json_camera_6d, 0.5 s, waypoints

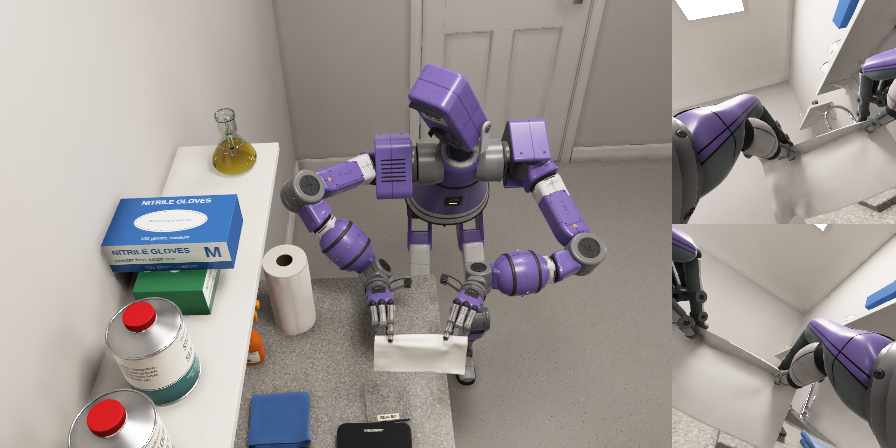R 127 268 1475, 8 92 -39, -9 -38 -92, 0, tips 15 38 126, 17 51 126, 6 45 63, -10 43 56. L 265 264 1464, -42 86 -31, 9 38 92, 0, tips 17 -38 127, 20 -50 126, 7 -45 63, -10 -43 56. Camera 1342, -7 -73 -68
{"right": {"position": [0.127, 0.268, 1.475], "rotation": [0.992, -0.113, -0.052, -0.091, -0.378, -0.921], "gripper": 0.000, "thumb": [0.015, 0.038, 0.126], "index": [0.017, 0.051, 0.126], "middle": [0.006, 0.045, 0.063], "ring": [-0.010, 0.043, 0.056]}, "left": {"position": [0.265, 0.264, 1.464], "rotation": [-0.905, -0.355, 0.235, 0.091, 0.377, 0.922], "gripper": 0.000, "thumb": [0.017, -0.038, 0.127], "index": [0.020, -0.050, 0.126], "middle": [0.007, -0.045, 0.063], "ring": [-0.010, -0.043, 0.056]}}

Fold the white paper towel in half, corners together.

{"right": {"position": [0.127, 0.269, 1.475], "rotation": [0.992, -0.114, -0.049, -0.089, -0.384, -0.919], "gripper": 0.000, "thumb": [0.016, 0.054, 0.120], "index": [0.018, 0.039, 0.121], "middle": [0.006, 0.045, 0.063], "ring": [-0.010, 0.043, 0.056]}, "left": {"position": [0.265, 0.264, 1.464], "rotation": [-0.905, -0.353, 0.238, 0.092, 0.384, 0.919], "gripper": 0.000, "thumb": [0.016, -0.052, 0.123], "index": [0.018, -0.042, 0.123], "middle": [0.007, -0.044, 0.067], "ring": [-0.010, -0.042, 0.059]}}
